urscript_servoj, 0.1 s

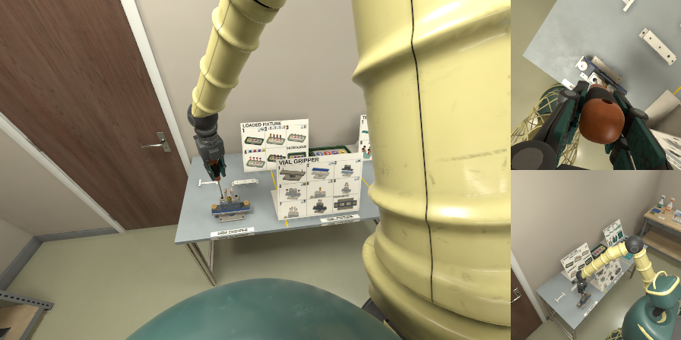R joints 150 -4 25 113 -15 -39 20, 631 9 296, 1 -1 -100, 27 -96 1, 30. Torso joints 776. Camera 130 -20 750, 71 -18 -68, -24 -97 0
servoj([2.6257, -0.0717, 0.4369, 1.9762, -0.2680, -0.6821, 0.3484])
rq_move(187)
set_torso([0.776])

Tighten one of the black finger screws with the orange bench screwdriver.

servoj([2.5850, 0.0168, 0.5100, 1.9826, -0.4475, -0.7107, 0.0565])
rq_move(207)
